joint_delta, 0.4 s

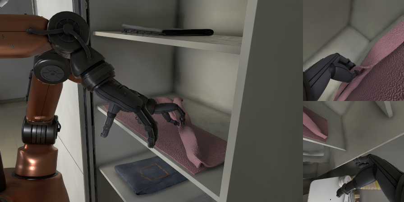R joints -25 3 2 95 -37 59 33, 447 -118 1162, 0 0 -100, 100 0 0, 81, tips 13 -10 103, 18 89 104, 3 90 105, -11 90 102. L joints -62 49 -96 128 -29 -42 51, 527 304 1023, 58 17 -80, -77 -21 -60, 0, tips 13 -36 102, 15 -49 105, 4 -47 104, -11 -45 103. Torso joints 12. Camera 567 -532 1373, -17 94 -30, 98 19 3

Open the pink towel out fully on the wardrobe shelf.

L423443464477419637539500t504477487i501520491m500506497r500501499
